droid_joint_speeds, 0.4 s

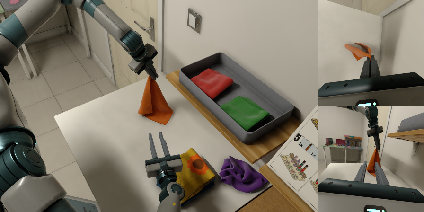R joints 28 61 -56 112 -14 25 -113, 532 -143 223, 35 94 -4, 94 -35 -1, 30. L joints 111 25 -123 103 76 -60 5, 701 133 262, 42 5 -90, 88 20 43, 4. Torso joints 781. Base. Camera 175 -717 1115, 37 58 -73, 84 -54 0

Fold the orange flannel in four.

[0.00, 0.00, 0.00, 0.00, 0.00, 0.00, 0.00, 0.77, 0.13, -0.03, 0.13, -0.11, 0.53, -0.35, 0.20, 0.99, 0.000, 0.000, 0.000, 0.000]
